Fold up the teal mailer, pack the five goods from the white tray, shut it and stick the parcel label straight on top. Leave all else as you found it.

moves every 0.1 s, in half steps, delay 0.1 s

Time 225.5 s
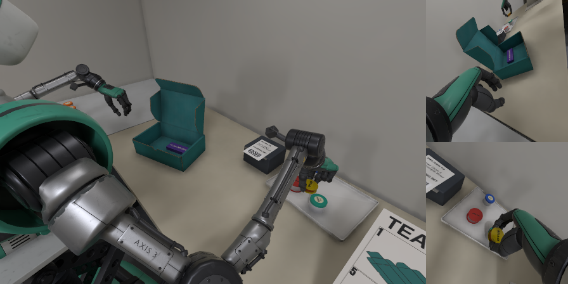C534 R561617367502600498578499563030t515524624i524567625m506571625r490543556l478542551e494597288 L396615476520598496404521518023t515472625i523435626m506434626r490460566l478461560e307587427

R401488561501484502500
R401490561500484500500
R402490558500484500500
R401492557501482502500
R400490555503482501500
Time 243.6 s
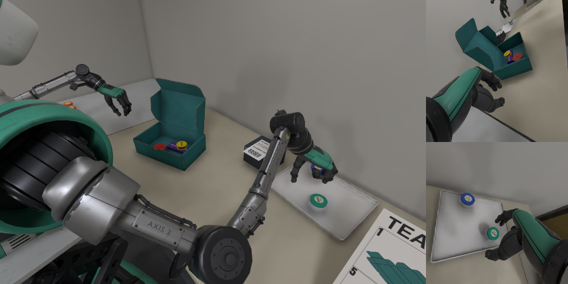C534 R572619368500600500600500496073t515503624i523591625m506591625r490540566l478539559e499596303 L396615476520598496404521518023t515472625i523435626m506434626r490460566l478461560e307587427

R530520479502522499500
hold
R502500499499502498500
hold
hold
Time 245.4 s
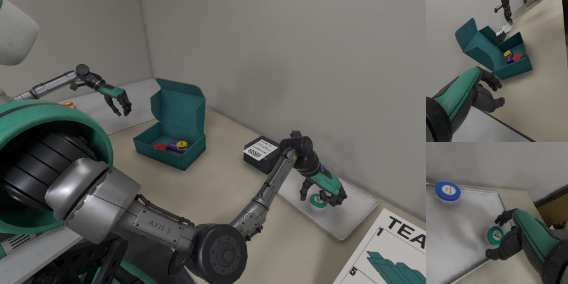C534 R578636365500600501598500483061t515508624i523585625m506585625r490540566l478539559e497599304 L396615476520598496404521518023t515472625i523435626m506434626r490460566l478461560e307587427

Rt500511500i500488500m500488500
Rt500509500i500488500m500488500
Rt500498500i500499500m500499500
Rt501508499i500500499m500499499r500500499
Rt501518497i499497499m500496498r500500497l501500497
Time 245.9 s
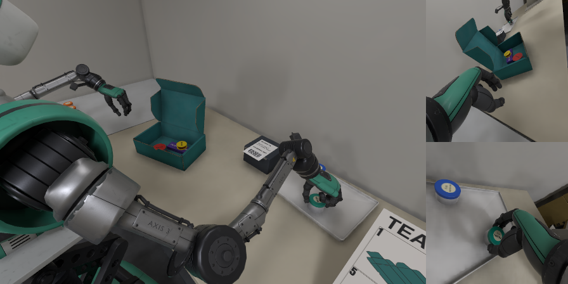C534 R578636365501600501598500483043t515515625i524573626m506574626r490540566l478539559e497599304 L396615476520598496404521518023t515472625i523435626m506434626r490460566l478461560e307587427

R500500500t501522495i499492498m500492497
R500498500t501518496i499491498m500490497r500500497
R500488500t501520495i499487497m500486496r500500497l500500498
R500472500i499487498r500500497l500500498
R500444500i499488498r500500497l500501498
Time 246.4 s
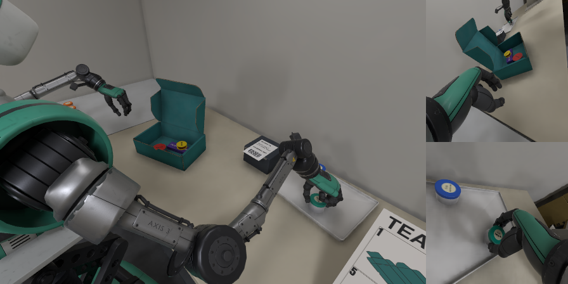C534 R578635365501600501598500483039t515519624i524573625m507574625r490540561l479540555e497599304 L396615476520598496404521518023t515472625i523435626m506434626r490460566l478461560e307587427

R499426498t502522495m499488497r500500497l501501498
R499444498
Rm499489497r500501498l500501498
hold
hold
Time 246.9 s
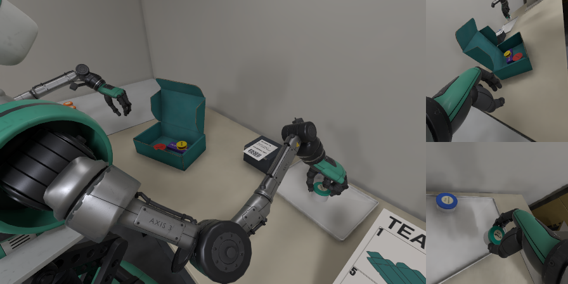C534 R578624364501600501598499483039t515519624i524572625m506574625r491541558l479541552e499596304 L396615476520598496404521518023t515472625i523435626m506434626r490460566l478461560e307587427

Rr499501499l500501499
R495494503500498500500
R468474520498492501500
R439454538498484501500r500501499
R420450550498480501500e502498499
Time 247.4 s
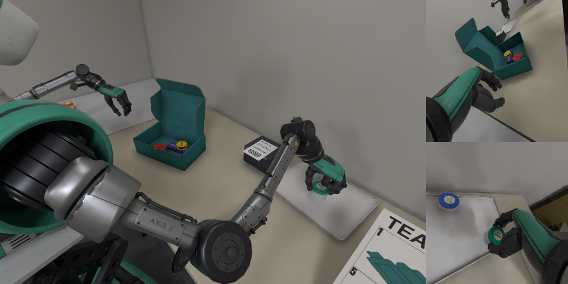C534 R574621367500600500599500486039t515519624i524572625m506574625r490542557l478542551e499596304 L396615476520598496404521518023t515472625i523435626m506434626r490460566l478461560e307587427

R413456554498480504500
R412464555498480504500
R410470556498480504500
R407476555499480503500
R405480556499480503500
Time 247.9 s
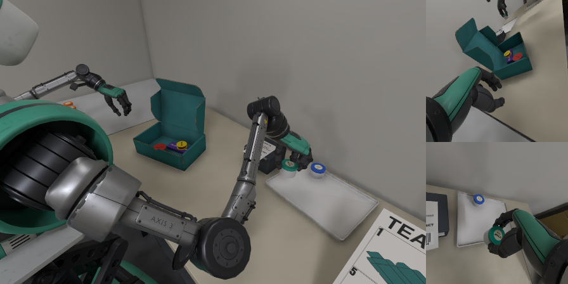C534 R551611381499600498600501504039t515519624i524572625m506574625r490542556l478542551e498598308 L396615476520598496404521518023t515472625i523435626m506434626r490460566l478461560e307587427

R405482556502480503500
R405484556502480503500
R405486556504478502500e493508535
R405486556503478501500
R406486553503478501500
